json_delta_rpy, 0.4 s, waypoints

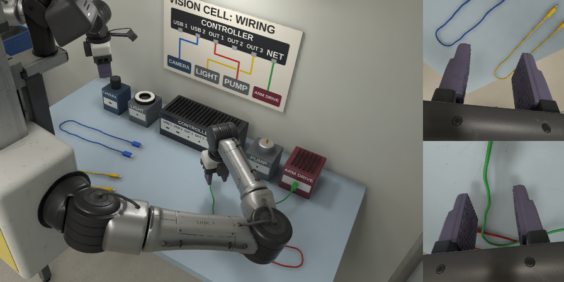R 495 -244 84, 4 5 -100, 82 -58 0, 40. L 466 184 307, 5 -4 -100, -63 -78 0, 46. Base. Camera -266 -672 968, 65 39 -65, 57 -82 8

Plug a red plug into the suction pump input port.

{"right": {"position": {"x": -52.4, "y": -37.5, "z": -6.2}, "rotation": {"roll": 0.4, "pitch": 0.0, "yaw": 25.5}, "grip": 0.47}, "left": {"position": {"x": 0.3, "y": -0.1, "z": 0.4}}, "base": {"forward": 0.0, "left": 0.1, "turn_left": 0.0}}
